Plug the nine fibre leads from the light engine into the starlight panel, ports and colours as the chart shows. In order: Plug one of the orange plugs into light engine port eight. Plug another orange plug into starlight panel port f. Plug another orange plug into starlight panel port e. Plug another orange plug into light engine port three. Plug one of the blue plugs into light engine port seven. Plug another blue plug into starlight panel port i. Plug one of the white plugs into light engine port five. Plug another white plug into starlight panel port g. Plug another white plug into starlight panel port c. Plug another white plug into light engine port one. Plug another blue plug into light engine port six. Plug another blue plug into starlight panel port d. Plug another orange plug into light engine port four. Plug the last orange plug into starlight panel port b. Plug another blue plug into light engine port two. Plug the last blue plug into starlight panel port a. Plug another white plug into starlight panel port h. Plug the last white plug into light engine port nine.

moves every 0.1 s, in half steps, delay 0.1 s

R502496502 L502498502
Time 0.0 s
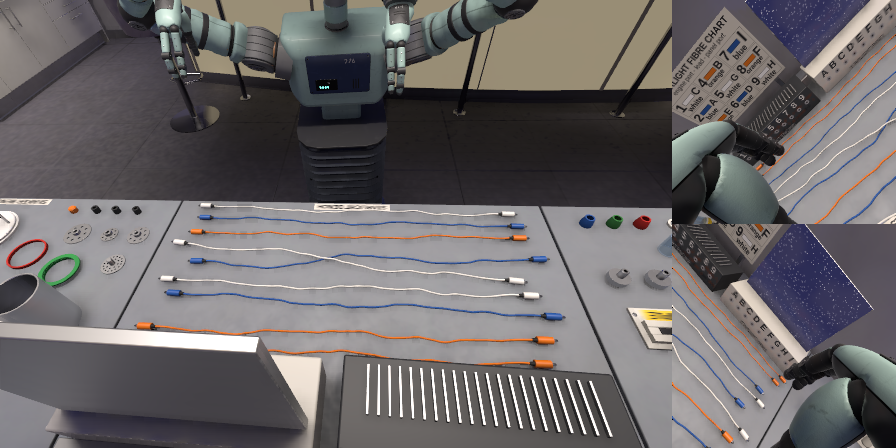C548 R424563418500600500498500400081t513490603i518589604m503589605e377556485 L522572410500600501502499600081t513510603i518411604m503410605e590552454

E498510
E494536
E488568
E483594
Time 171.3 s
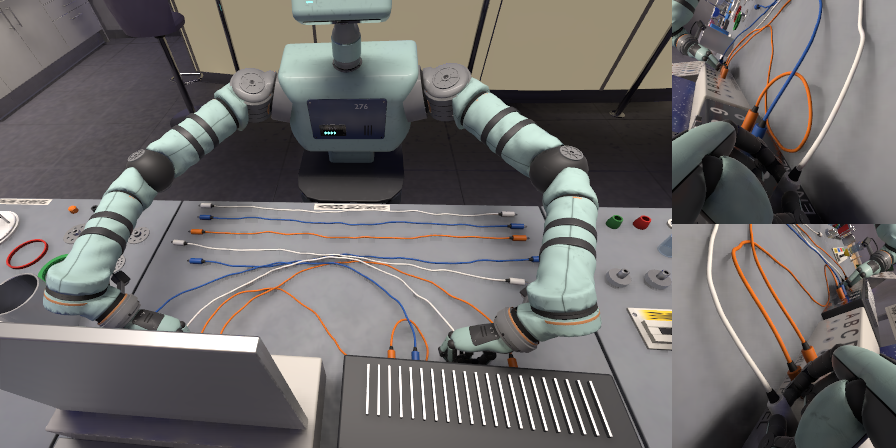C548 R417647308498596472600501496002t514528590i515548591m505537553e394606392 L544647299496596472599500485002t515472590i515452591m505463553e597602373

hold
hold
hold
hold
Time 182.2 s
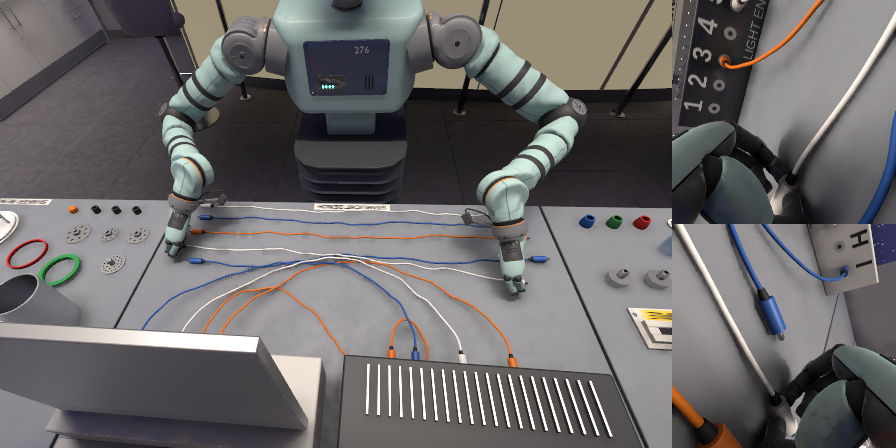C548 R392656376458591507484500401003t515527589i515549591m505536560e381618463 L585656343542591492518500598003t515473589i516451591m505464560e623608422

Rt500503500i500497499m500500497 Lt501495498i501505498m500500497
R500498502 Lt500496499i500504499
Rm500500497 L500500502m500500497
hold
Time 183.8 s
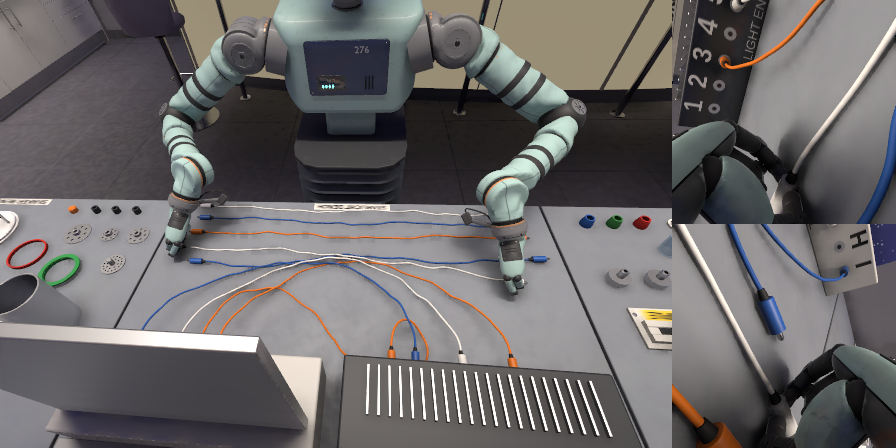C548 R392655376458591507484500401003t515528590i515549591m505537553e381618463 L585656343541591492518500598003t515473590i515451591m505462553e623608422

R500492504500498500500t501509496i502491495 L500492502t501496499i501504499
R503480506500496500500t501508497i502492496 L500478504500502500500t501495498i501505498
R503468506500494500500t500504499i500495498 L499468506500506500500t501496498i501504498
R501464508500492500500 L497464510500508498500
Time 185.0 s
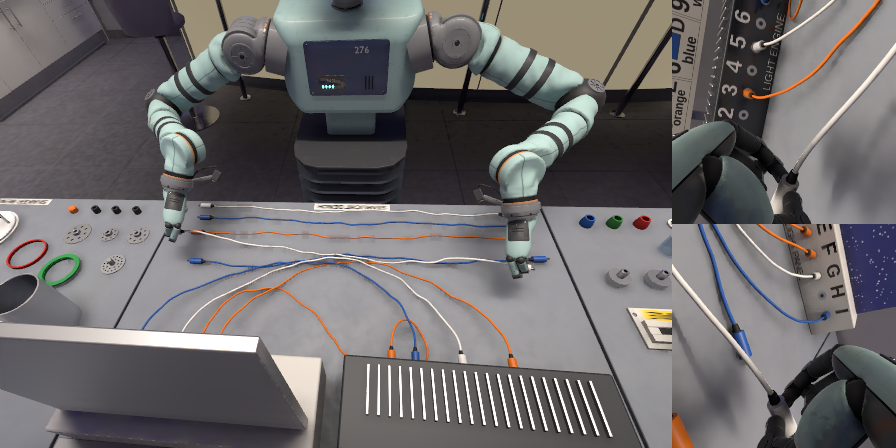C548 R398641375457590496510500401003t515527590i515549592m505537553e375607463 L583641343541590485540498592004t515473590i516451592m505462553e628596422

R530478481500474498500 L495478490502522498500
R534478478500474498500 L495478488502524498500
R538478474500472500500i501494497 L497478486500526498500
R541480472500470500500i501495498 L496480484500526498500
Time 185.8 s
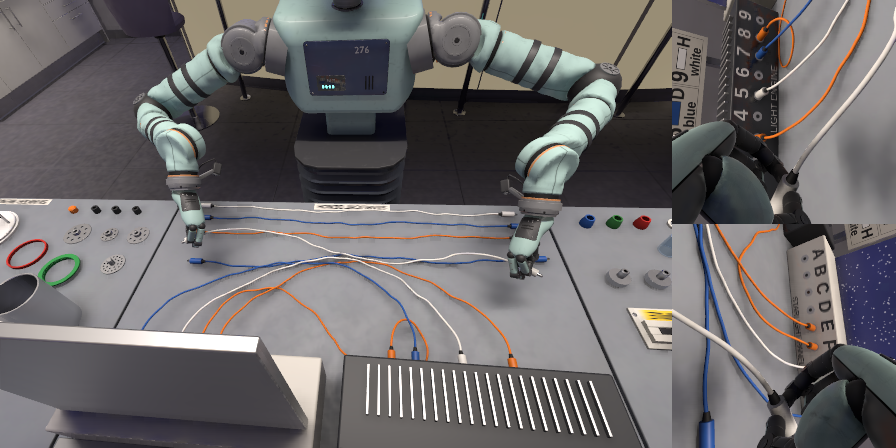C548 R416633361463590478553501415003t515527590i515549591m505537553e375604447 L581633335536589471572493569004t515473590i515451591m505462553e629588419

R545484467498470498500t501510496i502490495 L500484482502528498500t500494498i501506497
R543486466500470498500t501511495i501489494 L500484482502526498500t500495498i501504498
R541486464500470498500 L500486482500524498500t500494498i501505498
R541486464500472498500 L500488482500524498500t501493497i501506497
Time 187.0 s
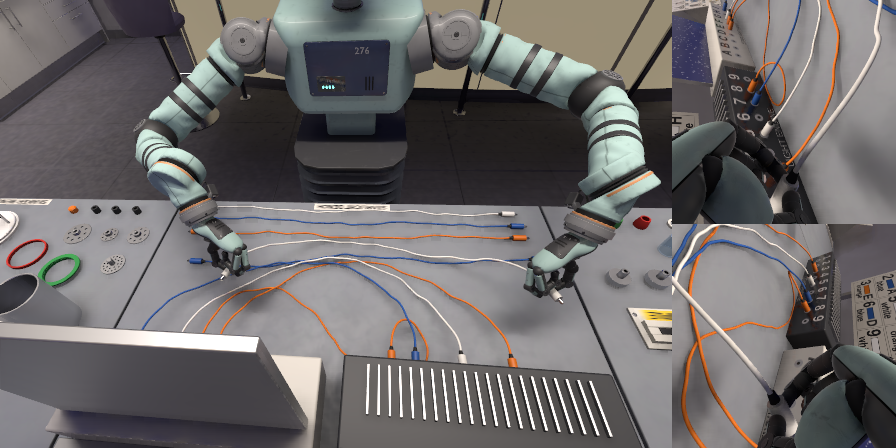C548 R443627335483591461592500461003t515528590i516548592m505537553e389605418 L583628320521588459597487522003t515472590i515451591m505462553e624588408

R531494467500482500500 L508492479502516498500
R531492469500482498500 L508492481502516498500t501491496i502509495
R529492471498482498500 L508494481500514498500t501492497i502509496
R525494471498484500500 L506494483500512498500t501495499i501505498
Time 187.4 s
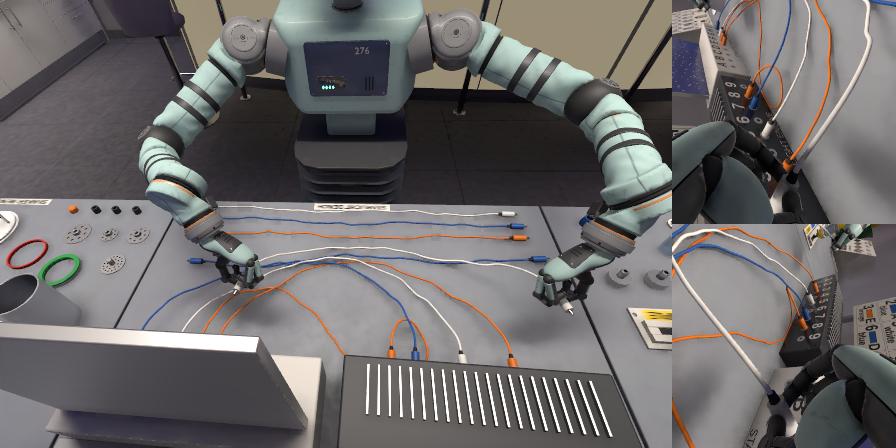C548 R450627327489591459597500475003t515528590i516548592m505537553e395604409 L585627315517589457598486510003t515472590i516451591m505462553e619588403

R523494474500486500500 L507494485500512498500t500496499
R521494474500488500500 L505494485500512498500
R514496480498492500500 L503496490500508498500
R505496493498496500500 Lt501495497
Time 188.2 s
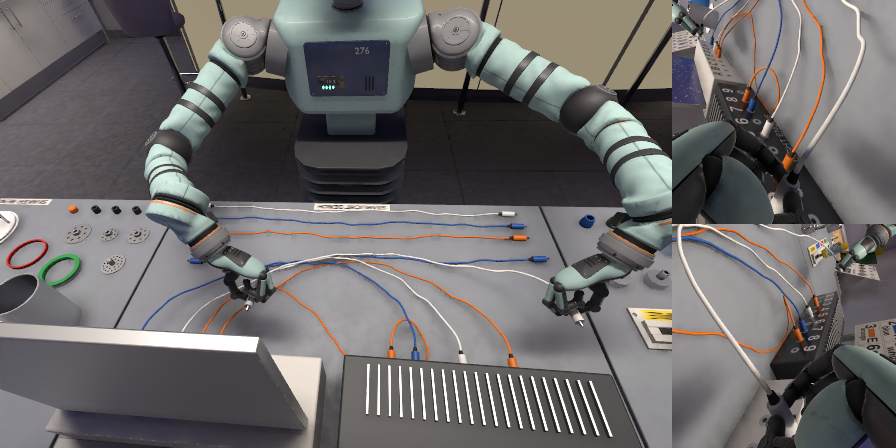C548 R455626321493591458599500484003t515527591i515548592m505537553e402603403 L586626311515589456599484501003t515473590i515451592m505462553e616589399

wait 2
R498496502
hold
R498498502
R498498502 L496498502
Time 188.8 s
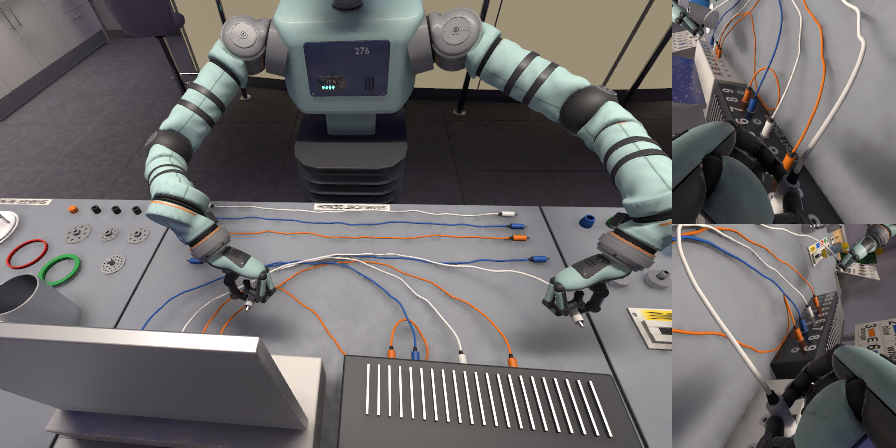C548 R455626321493591458599500484003t515527591i515549591m505537553e402603403 L586626311515589456599484501003t515473590i515451592m505462553e616589399

hold
L498496502
R498498502 L500496504
R498510502e502510496 L500508504e496518496
R500530502502500500500e493522493 L498528504e495542494
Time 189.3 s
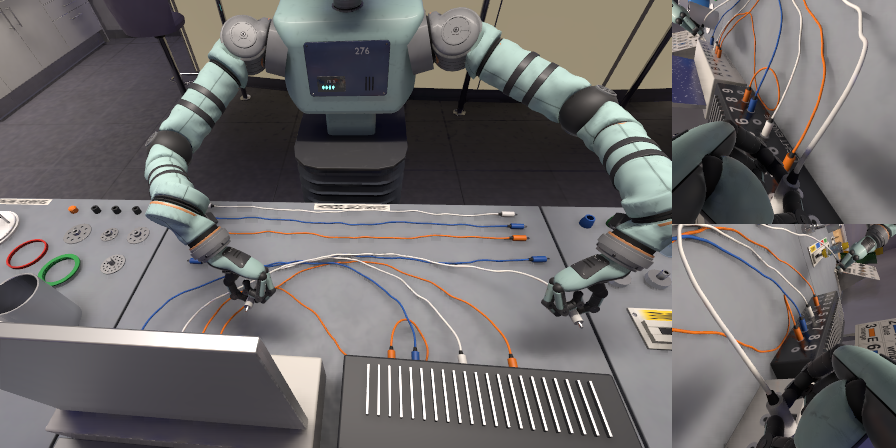C548 R455627321493591458599500484003t515527591i515549591m505537553e402603403 L586627311515589456599484501003t515473590i515451592m505462553e616590399

R500544502e489532491 L498544502502500500500e497558492
R498548500e487538491 L498548500e497560492
R498544500e485536491 L498542500e501556494
R498534502e485532489 L500532502e505550493
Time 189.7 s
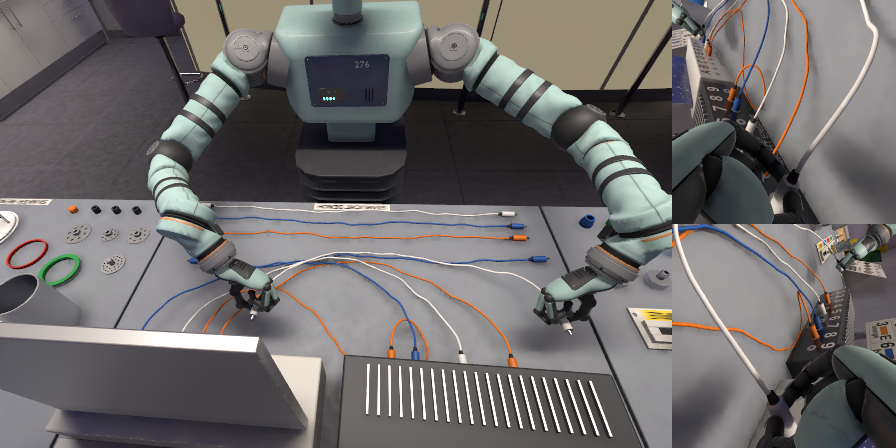C548 R455638321493591459599500484004t515527591i515549591m505537553e398611402 L586638311514589457599484501003t515473590i515451592m505462553e616603398

R498518504e483526488 L500518504e507542493
R501502506 L499502506498500500500
R500492504498500498500 L498494504
L500492504
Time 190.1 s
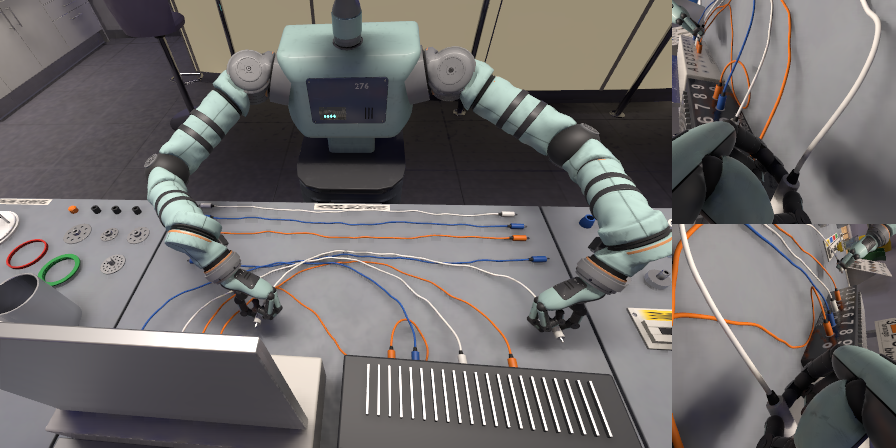C548 R455642321493591459599500484004t515527591i515548591m505537553e395614401 L586641311515589456599484501003t515473590i515451592m505462553e618608398

R498500504500500500500
hold
hold
hold
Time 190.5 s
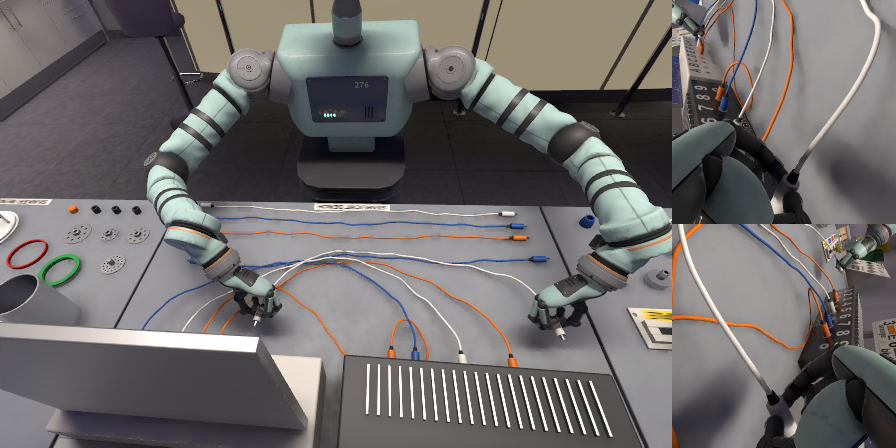C548 R455641321493591458599500484004t515527591i515548591m505537553e396615401 L586641311514589456599484501003t515473590i515451592m505462553e618608398

hold
R501502494504496500500 L497504494502504500500
R505508485506492499500 L497510486506508499500
R506514477508492499500t500506497 L494512477510510499500
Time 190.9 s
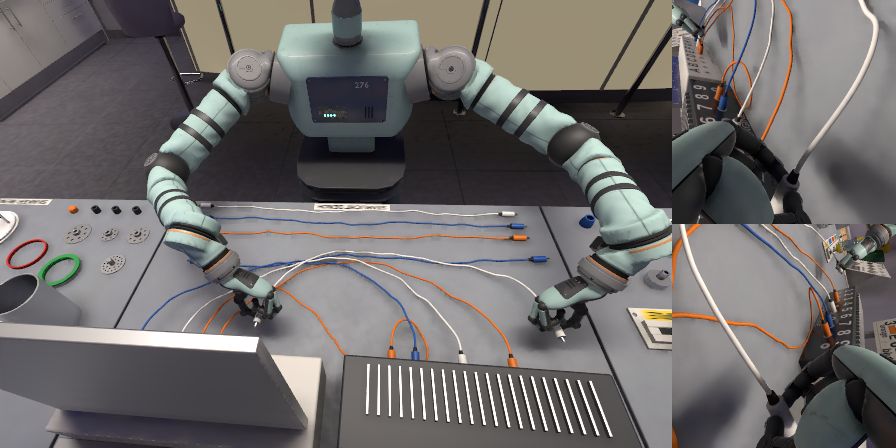C548 R455642320494591460599500486004t515527591i515548591m505537553e398614399 L586642310513589457599485499003t515473590i515451592m505462553e615608395

R505514471508492499500i501495498 L493512471510510499500
R503510470506492499500i501494497 L493510471506508499500i501506497
R501506472504494498500t500507497i501493497 L495506472504506498500t500493498i501507496
R500502476502496500500t500508496i501492495 L495502474504504498500t500492497i501508495
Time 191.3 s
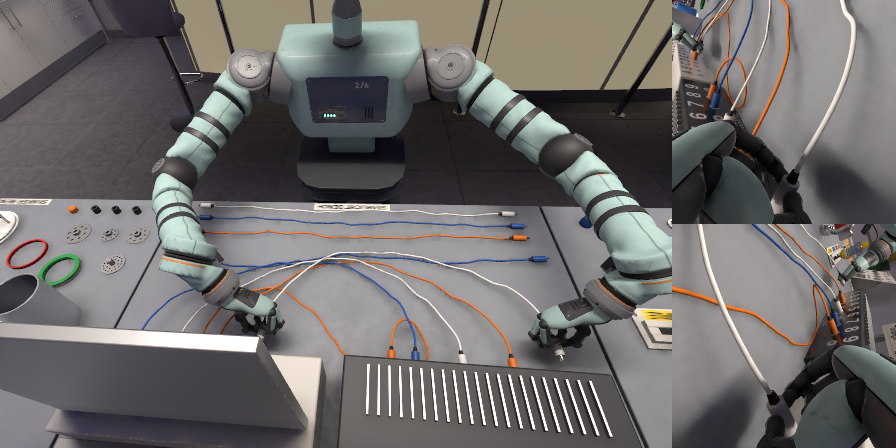C548 R457646313497594465600500492003t515527590i515549592m505537553e405613393 L585646303511592463598485491003t515473590i515451592m505462553e606607386

R500500480502498500500t501510496i502491495 L496502480502504500500t500491497i502509495
R501498490t501511495i502490494 L497500490t501490496i502510494
Rt501509496i502491495 L498496498500500498500t501491496i502509495
R498496502t500506498i501494497 Lt500495498i501506497
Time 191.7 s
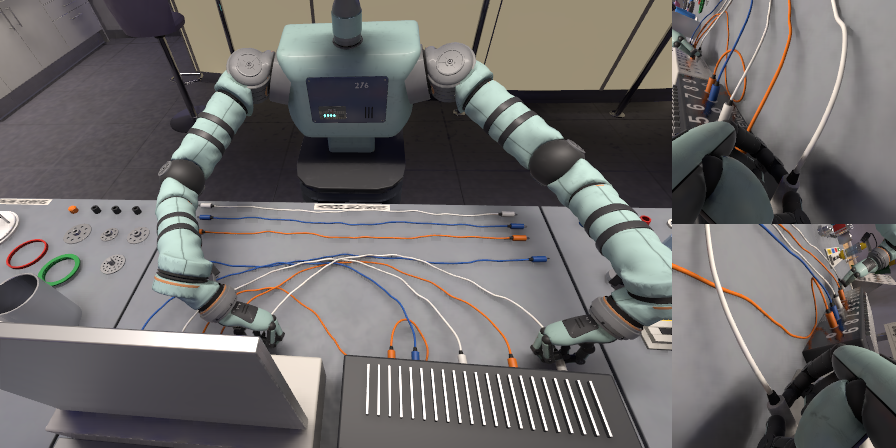C548 R457646309499594467600499494003t515528590i515548591m505537553e409612390 L584647299510593464598485488003t515472590i515452591m505462553e601606381

Rt500504498i501495497 Li501505497
hold
Rt500505498 Lt500495498
Ri501495498 L500496504
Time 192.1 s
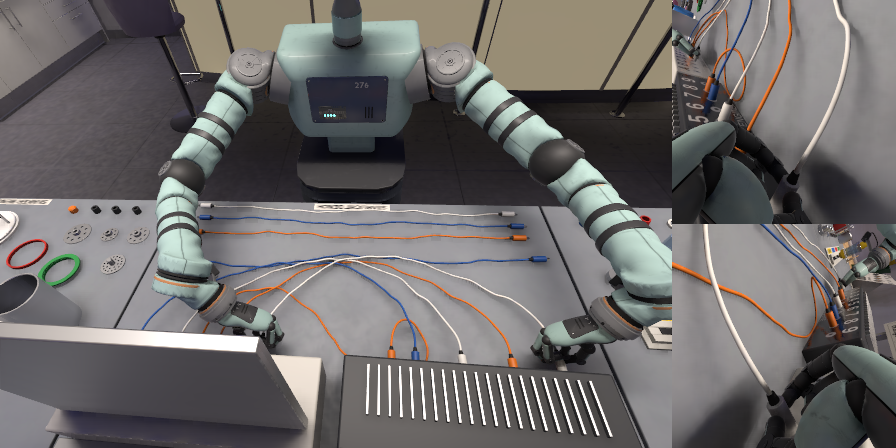C548 R457646309498594466600499494004t515527590i515548591m505537553e409612390 L584647299511593464598484488003t515473590i515451591m505462553e601605381

L501496506
hold
hold
hold
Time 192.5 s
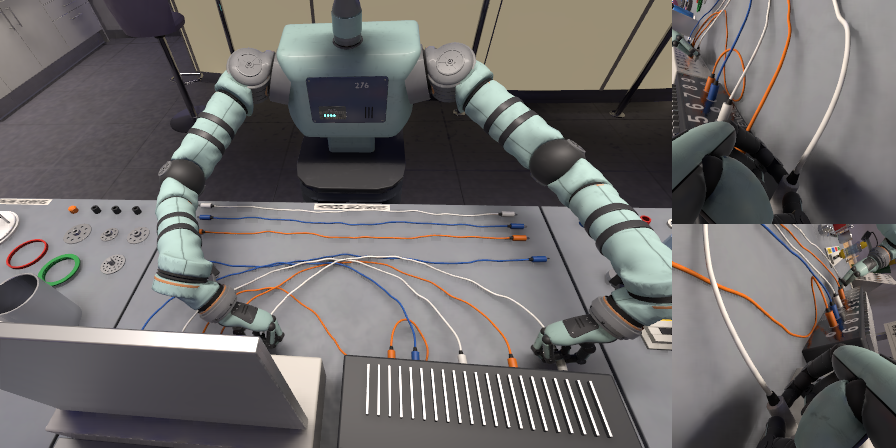C548 R457646309498594466600499494003t515527590i515549592m505537553e409612390 L584647299511593464598484488003t515473590i515451591m505462553e601606382

L498496502500498500500t501494498i502507497
L498494500500496500500t501493497
L498492498500494500500i501507496
L499494494500494500500i500507496
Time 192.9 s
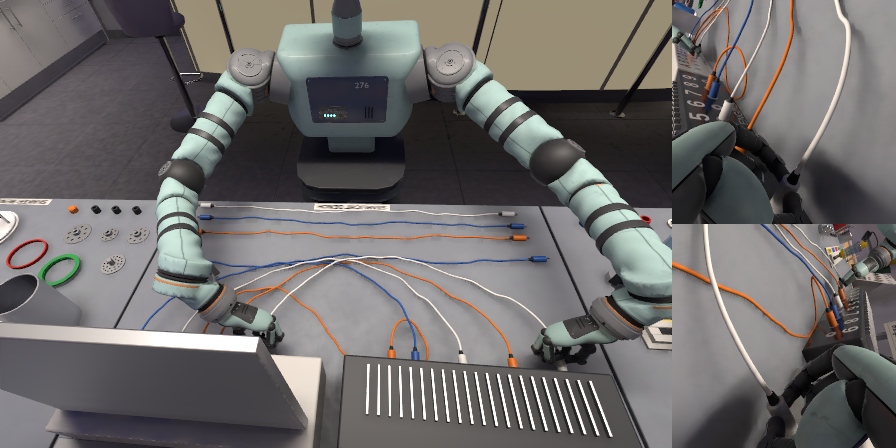C548 R457646309498594466600499494003t515527590i515549592m505537553e409612390 L584646299511593465598484491003t515473590i517452592m505462553e601605381

L499494494500496500500
L496494496
hold
L500496500
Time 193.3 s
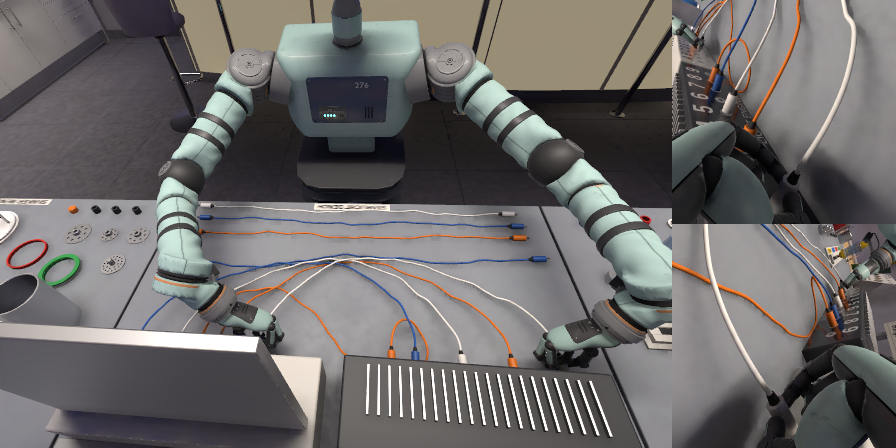C548 R457646309498594466600499494003t515527590i515549592m505537553e409612390 L584646297512593465598484493003t515473590i515451591m505462553e600605380

L500498498
L500498498t501492497i502509495
R500498502 L500496498t501490496i502510494
L500496498t501488495i502511493
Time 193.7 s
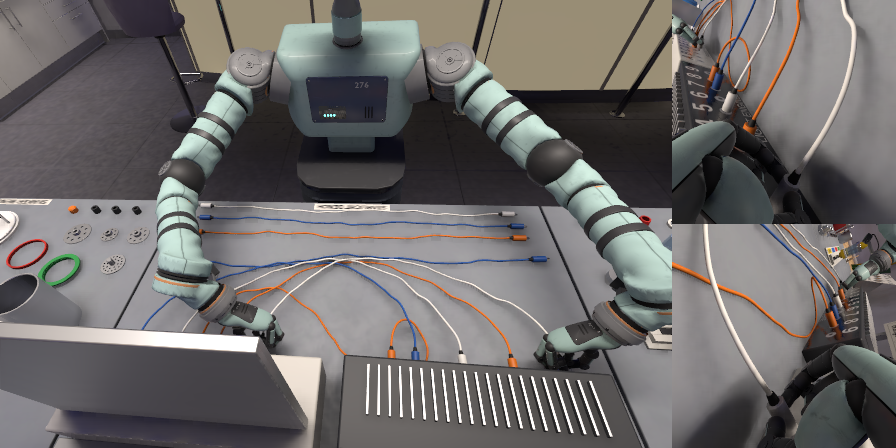C548 R457646309498594466600499494003t515527590i515549592m505537553e409612390 L584646296512593465598484492003t515473590i516451591m505462553e598604379

L500496498t501487494i502513492
L498496504t501485493i502514491
Li500514491
hold
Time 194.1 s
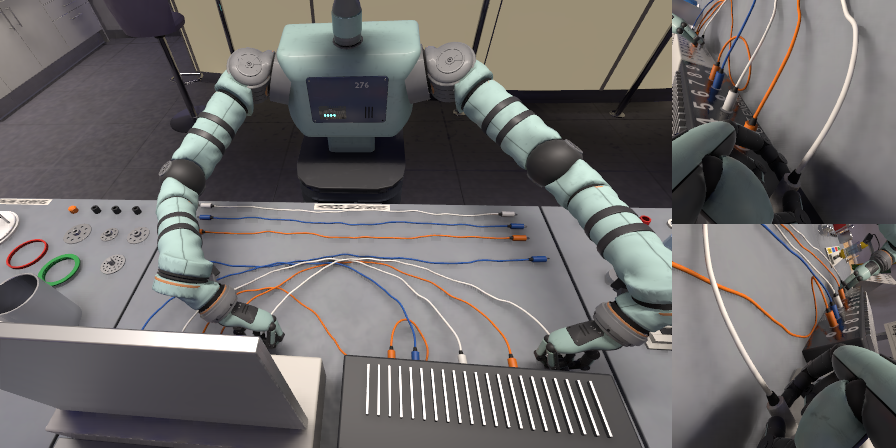C548 R457647309498594466600499494003t515527590i515549592m505537553e409612390 L585646296512593465598484493002t515472590i516452591m505462553e599604379

hold
hold
hold
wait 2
L498492500
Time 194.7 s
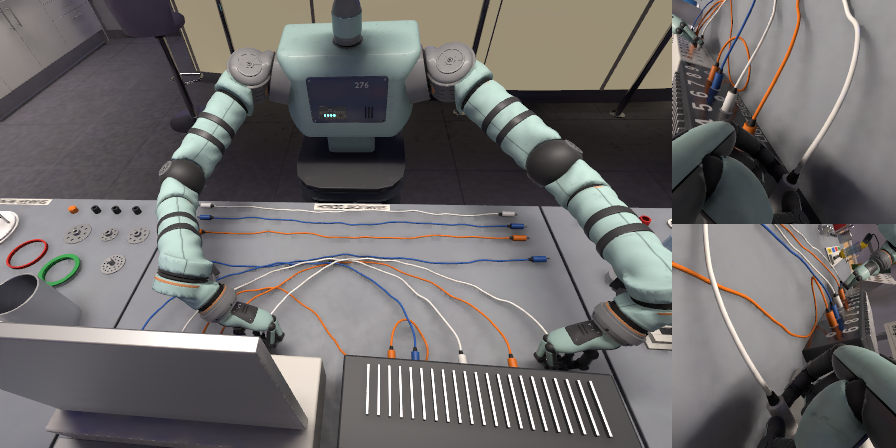C548 R457646309498594466600499494003t515527590i515549592m505537553e409612390 L584646297512593465598484492002t514472590i515452592m505462553e599604379

hold
L498494498
hold
L498494496
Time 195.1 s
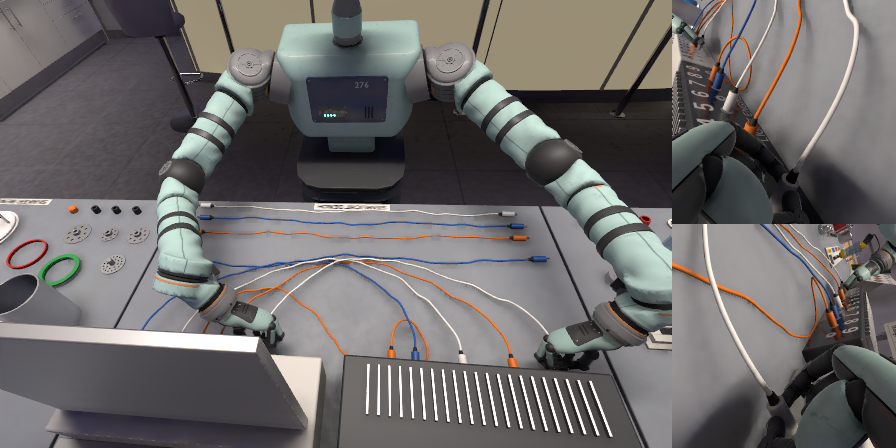C548 R457646309498594466600499494003t515527590i515549592m505537553e409612390 L584646296512593465598484492002t515472590i515451592m505462553e598604379

L498496496
L498496496
L498496496
L497496494
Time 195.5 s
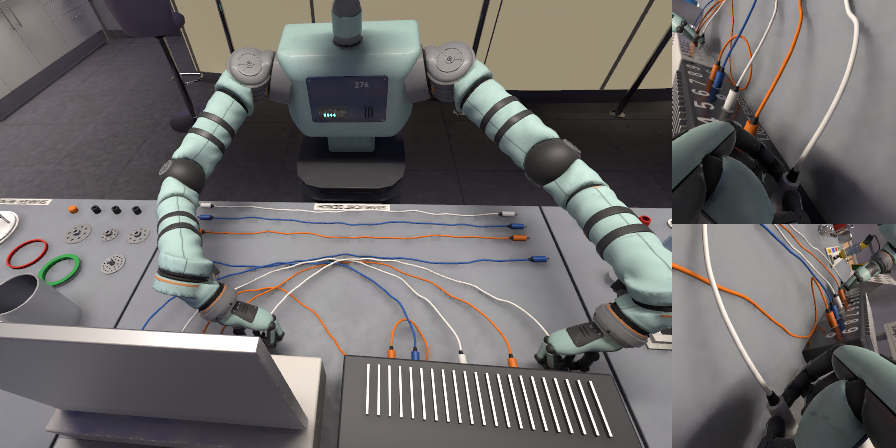C548 R457646309498594466600499494003t515527590i515549592m505537553e409612390 L584646296512593465598484493002t515472590i515451592m505462553e597603378

hold
L498496496
hold
L498496496
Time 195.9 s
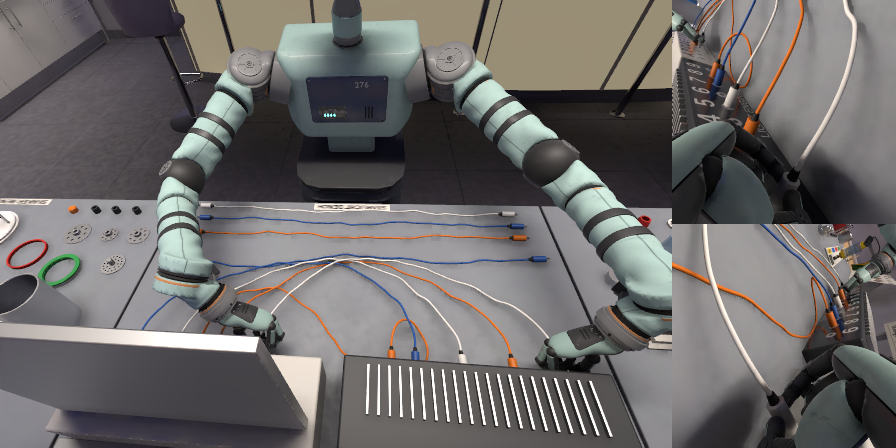C548 R457646309498594466600499494003t515527590i515549592m505537553e409612390 L584646295512593465598484492002t516472590i515452592m505462553e595603377

L497496494
hold
hold
L498496500
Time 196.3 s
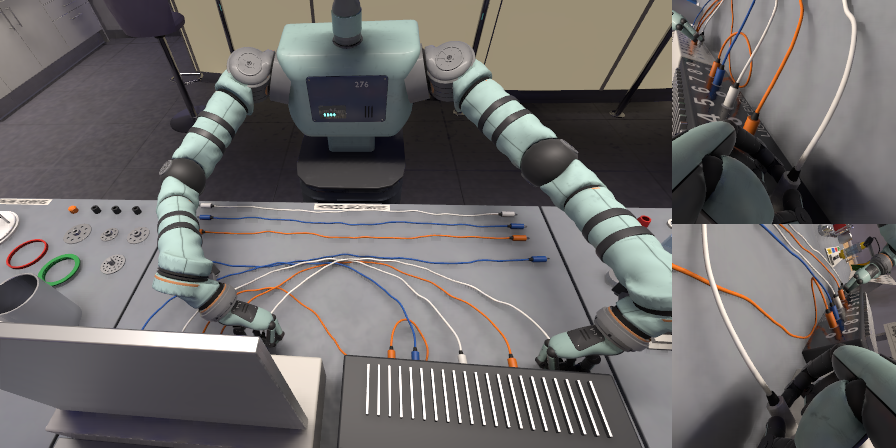C548 R457646309498594466600499494003t514527590i515549592m505537553e409612390 L584646294512593465598484492002t516472590i515451592m505462553e594602377

L499494506
L499496510
L499496510
L499494510
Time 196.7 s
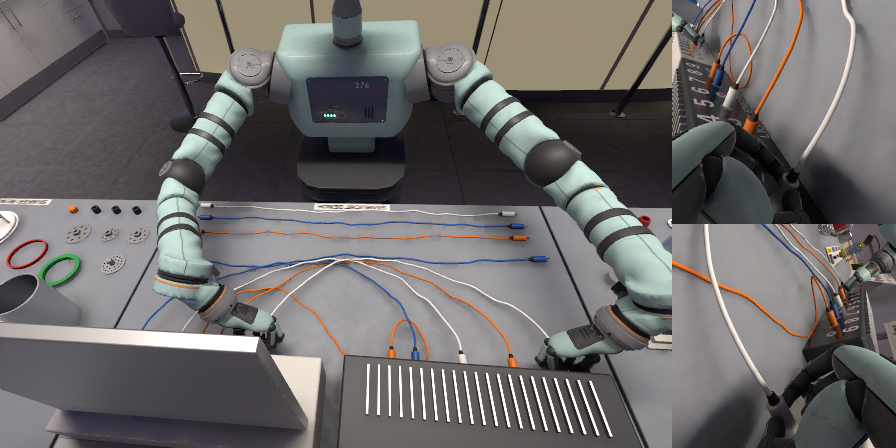C548 R457647309498594466600500494003t514527590i515549592m505537553e409612390 L584646295512593465598484493002t515472590i515452592m505462553e597604378

L499494510
hold
Rt502505498i501495497
hold
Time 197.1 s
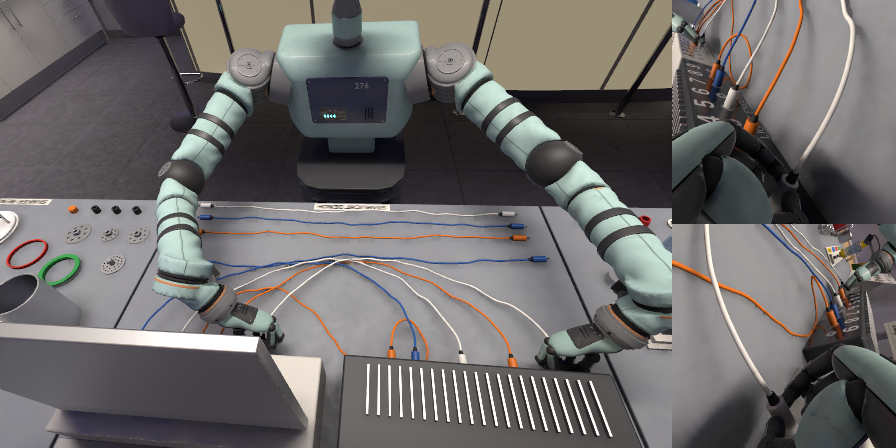C548 R457647309498594466600499494004t515527590i515549592m505537553e409612390 L584646295512593465599485493002t514471590i515451592m505462553e598604379

hold
hold
hold
R498496504498500500500t500507498i501494497
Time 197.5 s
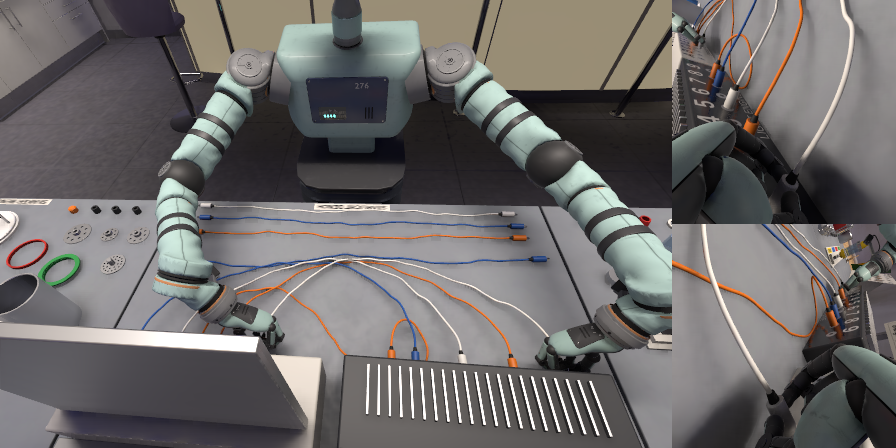C548 R457647309498594466600499494004t516527590i516548591m505537553e409612391 L584646295512593465599485493002t514471590i515451592m505462553e598604379

R498494502496502500500t500507497
R498494498496502500500i501493496
R498494496494502501500
R500494496
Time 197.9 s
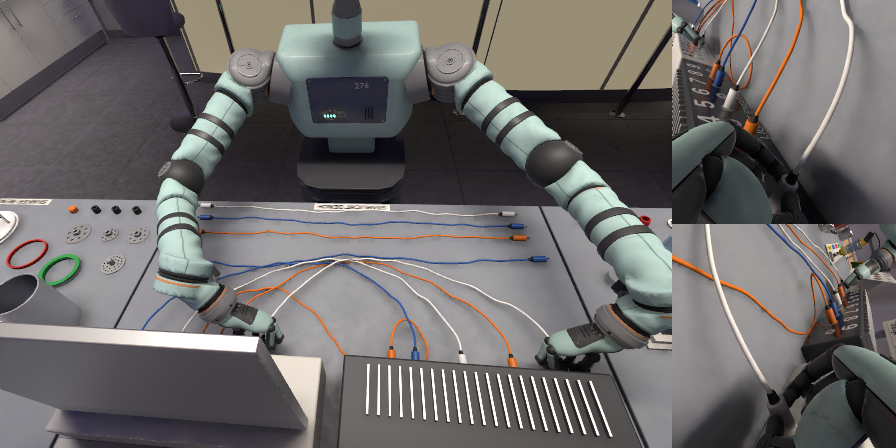C548 R457646307497593463600500492003t516527590i515548591m505537553e408613391 L584646295512593465599485493002t514471590i515451592m505462553e598604379

R500494498
R498494500
R498496500
R498496500
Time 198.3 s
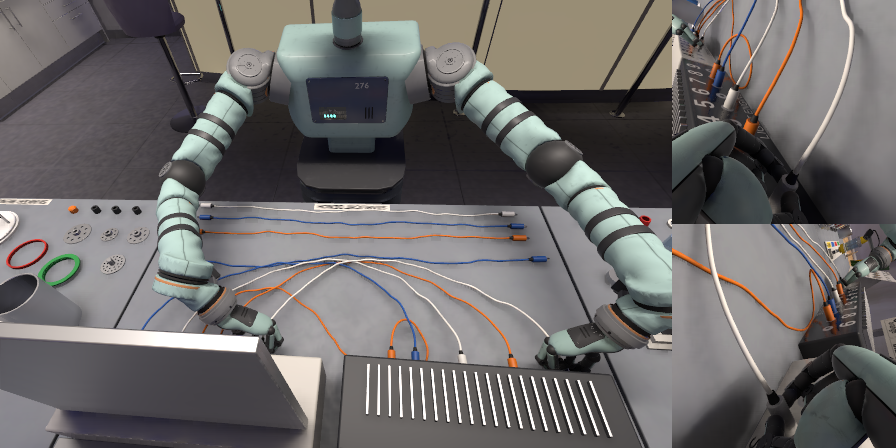C548 R457646306497593463600500492003t515527590i515548591m505537553e409612390 L584646295512593465599485493002t514471590i515451592m505462553e598604379

R498494498 L497496508
Rt500508497
R498496498t501509496i502491495
Rt500511495i502490494 Lt504486493i504515489
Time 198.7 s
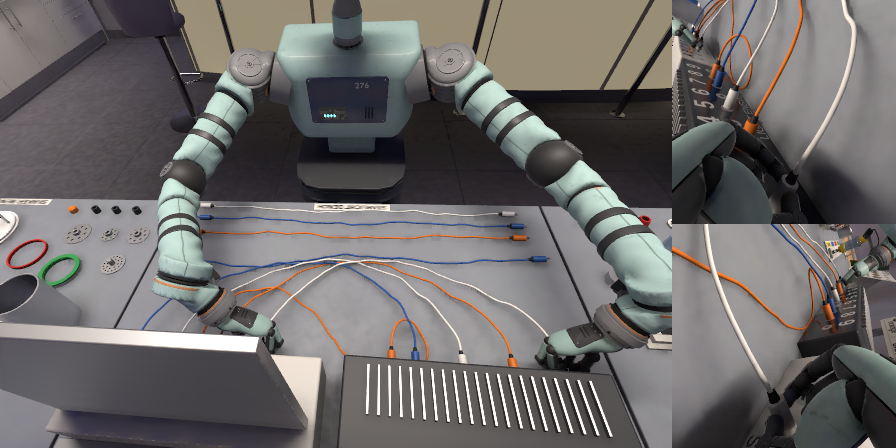C548 R457646306497593463600500492003t516527590i515548591m505537553e410612390 L584646296512593465599485493002t514471590i515451592m505462553e598604379

Rt500512494i502488493
Rt500514494i502487492
Rt501515493i503486491
Ri501486491
